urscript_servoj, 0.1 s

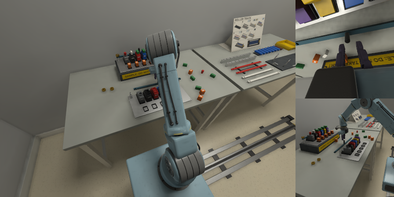R joints 1 42 -24 88 2 63 134, 609 -158 71, 0 0 -100, 4 100 0, 26. Torso joints 453. Base. Head -20 50. Camera 12 158 616, 60 -23 -77, -35 -94 0
servoj([0.0227, 0.7350, -0.4126, 1.5283, 0.0368, 1.1052, 2.3441])
rq_move(163)
set_torso([0.453])
set_base([0.000, 0.000, 0.0000])
set_head([-0.3576, 0.8717])

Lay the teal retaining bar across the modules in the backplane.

servoj([0.0265, 0.7554, -0.4066, 1.5498, 0.0651, 1.0568, 2.3462])
